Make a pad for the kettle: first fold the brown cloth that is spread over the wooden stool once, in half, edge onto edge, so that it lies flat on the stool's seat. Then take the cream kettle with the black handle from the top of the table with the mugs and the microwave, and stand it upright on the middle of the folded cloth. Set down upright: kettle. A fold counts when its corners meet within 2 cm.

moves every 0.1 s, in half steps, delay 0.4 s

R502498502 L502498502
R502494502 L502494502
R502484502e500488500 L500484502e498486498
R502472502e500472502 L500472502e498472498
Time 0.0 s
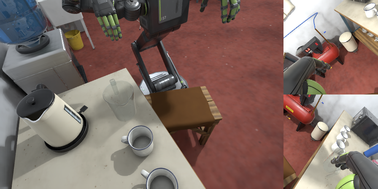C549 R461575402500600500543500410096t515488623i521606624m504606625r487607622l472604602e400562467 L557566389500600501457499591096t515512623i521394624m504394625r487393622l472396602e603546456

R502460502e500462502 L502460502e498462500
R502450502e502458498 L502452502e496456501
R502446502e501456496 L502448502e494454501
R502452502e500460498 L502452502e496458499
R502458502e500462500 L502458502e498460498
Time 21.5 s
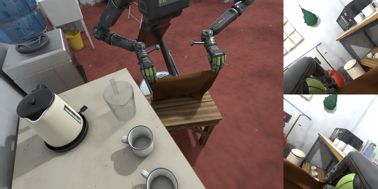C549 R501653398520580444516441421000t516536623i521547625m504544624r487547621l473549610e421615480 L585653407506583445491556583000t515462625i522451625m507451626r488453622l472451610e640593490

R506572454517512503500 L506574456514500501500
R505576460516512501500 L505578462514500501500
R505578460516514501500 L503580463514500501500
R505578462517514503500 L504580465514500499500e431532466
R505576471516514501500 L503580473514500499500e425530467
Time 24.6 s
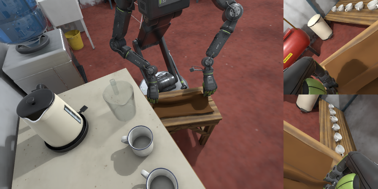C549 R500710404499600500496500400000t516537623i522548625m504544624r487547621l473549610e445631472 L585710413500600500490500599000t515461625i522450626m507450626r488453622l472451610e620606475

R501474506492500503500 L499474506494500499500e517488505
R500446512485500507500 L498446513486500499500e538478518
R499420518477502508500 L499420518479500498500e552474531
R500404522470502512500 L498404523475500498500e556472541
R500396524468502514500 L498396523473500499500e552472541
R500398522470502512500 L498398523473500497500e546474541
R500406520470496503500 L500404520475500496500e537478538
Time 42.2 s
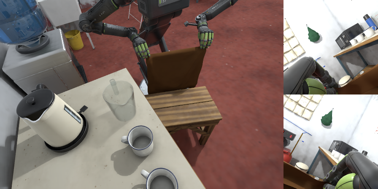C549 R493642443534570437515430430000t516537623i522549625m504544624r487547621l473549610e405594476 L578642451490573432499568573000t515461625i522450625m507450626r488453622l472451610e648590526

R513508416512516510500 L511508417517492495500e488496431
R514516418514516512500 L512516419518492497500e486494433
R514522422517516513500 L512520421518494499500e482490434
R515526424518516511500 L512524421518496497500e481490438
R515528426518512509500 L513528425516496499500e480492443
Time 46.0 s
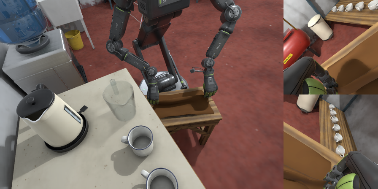C549 R500710402500600501496501400000t516537623i522549625m504544624r487547621l473549610e441628462 L585710411500600500490500599000t515461625i522450626m507450626r488453622l472451610e619608477

hold
R498500511 L499500508
R497504519500498500500 L499502516
R497506527 L498506525500502500500
R495506531498496500500e490496512 L499508531
R494506536 L500508533
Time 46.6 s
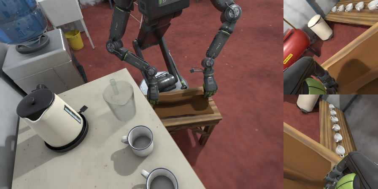C549 R500710402500600501496501400000t516537623i522549625m504544624r487547621l473549610e441628462 L585710411500600500490500600000t515461625i522450626m507450626r488453622l472451610e619608477

R494508536500496500500 L499508531500502500500
R494508536 L499508531
R494508534500498500500 L499506531
R495506531500498500500 L499506531
R497504529 L501506528
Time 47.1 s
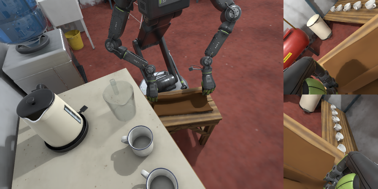C549 R499712410500600500499500400000t516537623i522549625m504544624r487547621l473549610e439627465 L584712418500600500491500600000t515461625i522450626m507450626r488453622l472451610e621610481

R498502523 L500504522
R497502517 L499502516
L501500508
hold
hold
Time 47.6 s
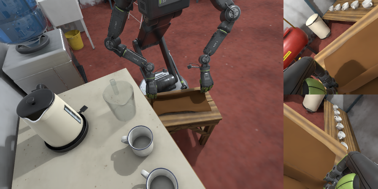C549 R498714419500600500501500400000t516537623i522549625m504544624r487547621l473549610e437627470 L584714426500600500492500600000t515460625i522450626m507450626r488453622l472451610e623612486

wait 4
Ri496478489m502493496r500501500 Lt505462478i496523488r500499500
Rt502521491i498489495m501502499r499507501l499505501 Lt503475488i498511495m498505496r499493501l499495500
Rt500500499i499509500m500517502r499518502l497516501 Lt501500497i499492499m497488500r499479502l498484501
Rt499485502i500519501m500522502r500520501l499525500 Lt500516500i499482501m498480500r500480500l499478500
Rt499482502i499521499m501520501r500519500l500517500 Lt500520500i499480499m499482500l500484500
Rt499484502i499517499m501514500r501510499l501507499 Lt500519501i499484499m500487499r501492498l501492499
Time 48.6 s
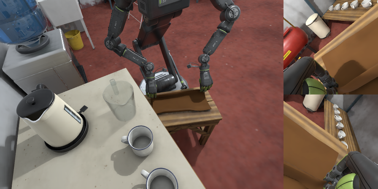C549 R497714420500600500501500400000t516537623i522549625m503544624r487547621l473549610e437627472 L583714427500600500492500600000t515460625i522450626m507450626r488453622l472451610e623612488

Rt500494500i499507499l501503499 Lt500508500i500493499r500495499l501494499
Rt500499500i500501500l501503499 Lt500501500i500499500m500498500
Ll501497500
hold
hold
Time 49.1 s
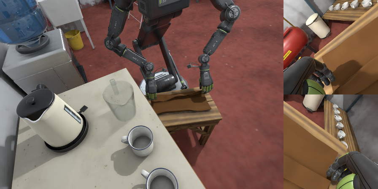C549 R497714420500600500501500400032t515523624i521571625m504569625r487571622l471572610e437627472 L584714427500600500492500600032t515477624i521429625m504430625r487431622l471430610e624612488

R500498502 L500498502
R501500504 L499498504
R499500506 L499500506
R499498508 L499500506e503496495
R499498508 L499498508e504496497
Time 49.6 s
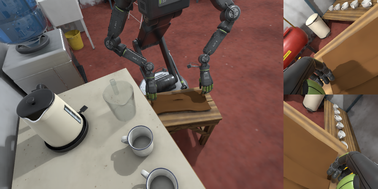C549 R497714420500600500501500400036t515522624i521572625m504572625r487572622l472574609e437627472 L584714427500600500492500600035t515478624i521428625m504428625r487428621l472426609e623612488

R499498508 L499498508
R500498510 L500500510
R500498510 L500498510
R500494510 L500494510
R500488510 L500488512
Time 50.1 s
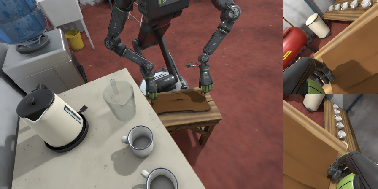C549 R497714422500600500501500400036t515522624i521572625m504572625r487572622l472574609e436627473 L583714429500600500492500600035t515478624i521428625m504428625r487428621l472426609e624612488

R498478513e486492501 L501476514
R499468514e482488501 L499466514
R499464516e483488505 L499464514
R498468513 L498470513
R499480508 L501482508
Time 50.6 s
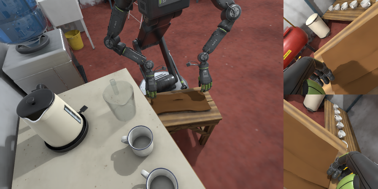C549 R497713424500600500501500400036t515522624i521572625m504572625r487572622l472574609e435626474 L583713432500600500492500600035t515478624i521428625m504428625r487428621l472426609e626612490

hold
hold
L500500500
hold
R500500500
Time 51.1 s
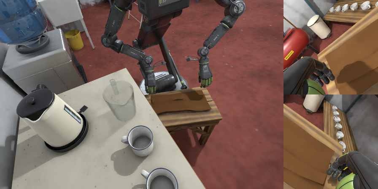C549 R497706428500600500501500400036t515522624i521572625m504572625r487572622l472574609e431624475 L583705435500600500492500600035t515478624i521428625m504428625r487428621l472426609e631608492

L500500500
R500500498
L500500500
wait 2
R503506491 L500508490500502500500
R505516483500498500500 L498516476
R505524473498496500500 L496524464498502500500
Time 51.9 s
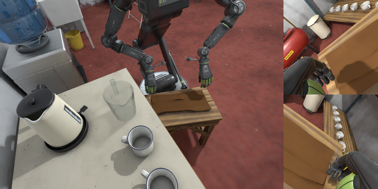C549 R497706428500600500501500400036t515522624i521572625m504572625r487572622l472574609e431624475 L583706435500600500492500600035t515478624i521428625m504428625r487428621l472426609e631608492

R506530466 L497530458498502500500
R506532464498496500500 L498534458498504500500
R505534469 L497536460e461516473
R504538479 L497538474
R502540489 L499538486
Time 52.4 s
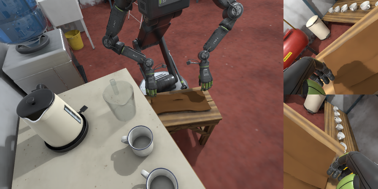C549 R497710423499600499503499400036t515522624i521572625m504572625r487572622l472574609e433625473 L583710429500600500493500600035t515478624i521428625m504428625r487428621l472426609e627610489

R502534498 L501534496
R500522502 L500524500
R500510502 L500512502
R500502500
R500500500500498500500
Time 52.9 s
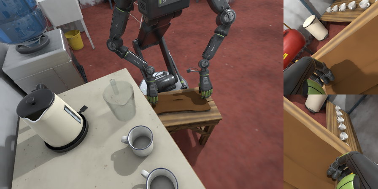C549 R498721417499600499504499400036t515522624i521572625m504572625r487572622l472574609e440629470 L582721421500600499495501600035t515478624i521428625m504428625r487428621l472426609e617616484

hold
hold
Lt500501501
hold
hold
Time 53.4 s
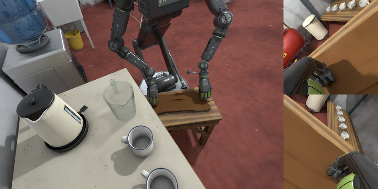C549 R499723417500600499505499400036t515522624i521572625m504572625r487572622l472574609e442630470 L582723421500600499495501600035t515478624i521428625m504428625r487428621l472426609e614618484

L500502500
hold
L500502502
R500502500
Lt501501500
hold
R498498502t501501500 L502500500
R498494502 L500494500
R500492498 L502492498500502500500
R501494494 L502496489502502500500t500501500
R501500496502500500500 L500502488
R500508498 L497508494t499500500
R500508500t500499500 L500508502
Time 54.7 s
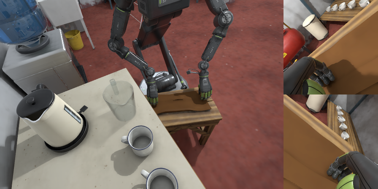C549 R498723417499600499505499400035t515522624i521572625m504572625r487572622l472574609e442630470 L582723421500600499495501600035t515478625i521428625m504428625r487428621l472426609e614618484

Rt499500500 Lt500498500
Lt501498500
hold
Rt500498500i500502500m500502500r500502500l500502500 Lt501500500i500498500m500498500r500498500l500498500
R498502502t500487500i500511500m500511500r500511500l500511500 L501504504t501511500i500489500m500489500r500489500l500489500
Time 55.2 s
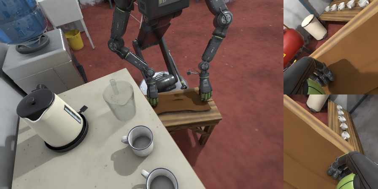C549 R499723416500600500505500400035t515522624i521572625m504572625r487572622l472574609e442630469 L582723419500600500496500600036t514479624i521428625m504428625r487428621l472426609e613617483

R499502504t500485500 L501502506t501513500
R499502508t500484500 L499502508500500500500t501514499m500491500
R500502510t500487500 L499502508t500510499m500495500
R500500510m500502500 L499500508
R500500510 L499502508t500501500
R500502510t500501500i500499500r500496500l500495500 L499502508t500497501i500501501r500504500l500505500
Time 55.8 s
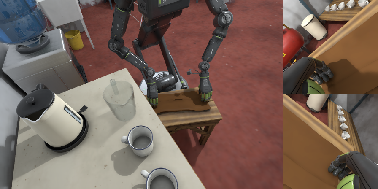C549 R499723416500600500505500400050t515516624i521580625m504580625r487581622l472584609e442630469 L582723420500600500496500600050t515485624i521420625m504420625r487419621l472417610e613617483

R499500508t500512500i500496500m500498500r500495500l500494500 L501500508t500490501i500504500m500502500r500505500
R499500506t501522499i500491500m500494500 L501502506t500485500i500508500m500505500
Rt502529496i500487499m500492499 Lt501484499i500509499m500505500
R500502502t501520497i500489499m500492499r500496500l500496500 Li500508499m500505500r500503500l500503500
Rt500508499i500492499m500492500r500492500l500493500 Lt500495499i500506499m500505500r500506500l500506500
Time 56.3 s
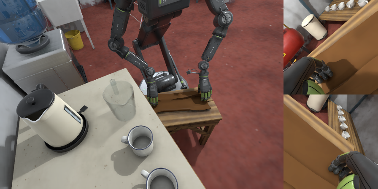C549 R498723418500600500505500400064t515505624i521583625m504584625r487581622l472582609e442630471 L582724422500600500496500600061t515492624i521417626m504415625r487419621l472418610e614618484

Rt499498501m500494501r500490500l500491500 Lt499500500i500505500m500505500r500507500l500507500
Rt499495502i500497500r500492500l500493500 Lt499502500m500505500r500506500l500505500
Rt499495502m500497501r500494500l500494500 Lt500503501i500501501l500504500
Rm500497500 Lr500503500
Rr500497500l500497500 Lm500503500l500502500
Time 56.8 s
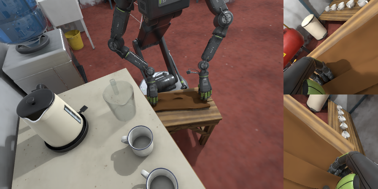C549 R498724419500600500505500400025t516532622i521569624m504574624r487573622l472574609e442630471 L582724422500600500496500600037t516476623i521427624m504421625r487426621l472424609e614618485

Rm500497500r500498500l501498500 Li500501500r500502500l500502500
Rt500498500i500500501r500498500l501498500
Lm500502500r500501500l500502500
Rr500499500l500499500 Lr500501500
Rr500499500l500499500
R500500500t500505499i500497499m500497500 L500500502t500494499i500504499m500503500
R500496498t501518495i500490497m500494498 L500496500t501481496i500511498m500506499r500501500
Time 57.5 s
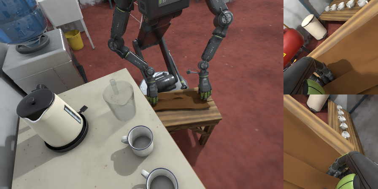C549 R498723419500600500505500400026t515527624i521567625m504569625r488563622l473565609e442630471 L582724422500600500496500600036t515479624i521428625m504426625r487432621l472430609e614618485

R500494498502502498500t503531489i500484495m500490497 L502494500500498500500t503468489i500518495m500510497
R500494498t504532486i499483494m500490497r500499500l500499500 Lt504466486i499519494m500511497r500503500l500502500
R500496500500500500500t503522489i499486495m500492498r500497500l500497500 Lt503476489i499515495m500509498r500504500l500504500
R500498500t503522489i499485495m500492498r500496500l500496500 Li499514496m500508499r500505500l500505500
Rt503523489i500483494m500492498r500496500l500496500 Lt503482492i500516495m501508498r500505500l500505500
Rt503524488i500482494m501491498r500496500l500496500 Lt503481490i500517494m501509497r500505500l500505500
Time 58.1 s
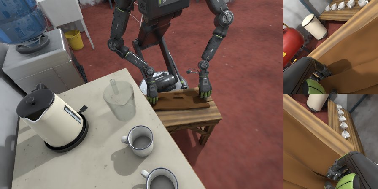C549 R498723418501600500504500400004t516542620i521559623m504562623r488562622l473564609e441630471 L582723422500600500495500600005t516458619i521440623m504435623r487434621l472432610e614617485

Rt503525487i499481493m501491497r500496500l500496500 L500500500t503479489i500518493m501509497r500504500l500504500
Rt503526486i498480492m501490496r500496500 Lm500510497r500503500l501504500
Rt503527486i498480492m500489496l500497500 Li498518493
Lt503478489i497519493m500510497r500503500l500502500
Rt502528485i496480492m500489496r500498500l500498500 Lt503477488m500510496l500502500
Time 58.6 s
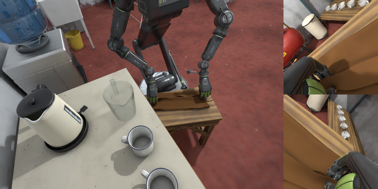C549 R498723418500600500505500400002t517542621i522559625m504559624r488557622l473559609e441629471 L582723422500600500495500600000t516455619i521441624m504439624r487441621l472439610e615617485

Rt502529484i493480491m501488495l500498500 Li499520492r500502500
Rt503530484r500498500 Lt504476487i500521491m501511495r500502500l500502500
Ri496479491m501488495l500498500 Lt504475487m501511496
Rr500498500
R499488496m500487495 L502490498i491517493m500512495r500502500l500502500
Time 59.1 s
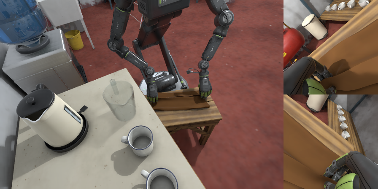C549 R498723418500600500505500400001t516542622i523557625m504558625r488553622l472555609e441629471 L582723422500600500495500600000t516455620i520441625m504440625r487445622l472443610e615617484

R499466492i497478490l500499500 L501468492t503477487r500502500
R498452488i498477489 L502452487t504477487i491518492m501511495l500502500
R498448486t506528484i499476489 L504448487t505477487i493520491r500502500
R500460490r500499500 L503460491l500501500e522472486
R499480496 L501480496i490517493m500511495l500501500e510484490
